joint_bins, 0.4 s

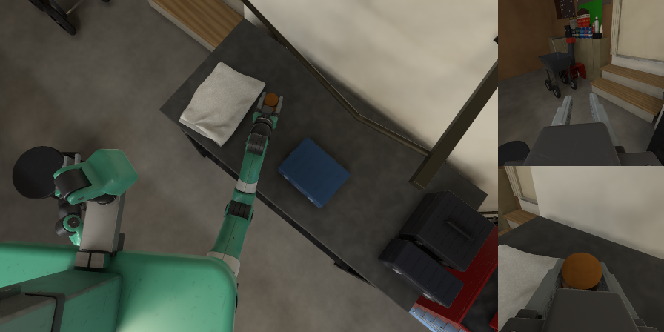R joints 11 32 83 -1 -53 0, 619 -322 124, 87 -18 -46, -20 -98 1, 53. L joints 45 -20 137 39 -49 -35, 335 372 129, 94 27 -22, 28 -96 0, 28. Torso joints 253. Base. Camera 166 -278 1139, 18 2 -98, 8 -100 -1

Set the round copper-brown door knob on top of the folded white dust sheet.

100 142 97 130 136 126 137 128 128 128 128 128 128 88 128 128 128 128
